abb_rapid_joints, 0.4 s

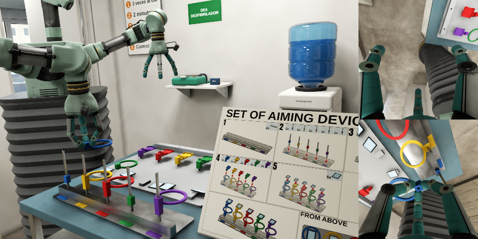R joints 61 111 -69 135 -110 92 8, 219 -460 161, 0 8 -100, -98 19 2, 14, tips 0 -15 146, 12 7 145, -14 8 146. L joints 110 23 -89 101 -109 116 -49, 449 64 307, 0 0 -100, 0 -100 0, 142, tips 0 82 147, 71 -41 147, -71 -41 147. Torso joints 426. Base. Camera 455 -1375 407, 4 98 -21, 100 -6 -6
T_ROB_R: MoveAbsJ [61.1,110.6,-68.5,134.6,-110.1,91.8,8.1], vmax, fine, tool0;
T_ROB_R: g_MoveTo 14.1;
T_ROB_R: Set_thumb [0.0,-15.1,145.9];
T_ROB_R: Set_index [12.5,7.1,145.2];
T_ROB_R: Set_middle [-13.8,7.6,146.0];
T_ROB_L: MoveAbsJ [110.4,23.1,-89.3,101.4,-108.6,116.2,-49.4], vmax, fine, tool0;
T_ROB_L: g_MoveTo 142.1;
T_ROB_L: Set_thumb [0.0,82.0,146.6];
T_ROB_L: Set_index [71.1,-41.0,146.5];
T_ROB_L: Set_middle [-71.1,-41.0,146.5];
Set_torso [425.6];
Set_base [0.0,0.0,0.0];

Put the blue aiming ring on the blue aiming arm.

T_ROB_R: MoveAbsJ [63.9,124.3,-70.8,136.9,-103.9,90.8,-2.8], vmax, fine, tool0;
T_ROB_R: g_MoveTo 0.2;
T_ROB_R: Set_thumb [0.0,-8.0,142.9];
T_ROB_R: Set_index [5.9,3.3,141.7];
T_ROB_R: Set_middle [-5.7,1.6,142.0];
T_ROB_L: MoveAbsJ [110.3,22.9,-89.4,101.2,-108.7,116.1,-49.5], vmax, fine, tool0;
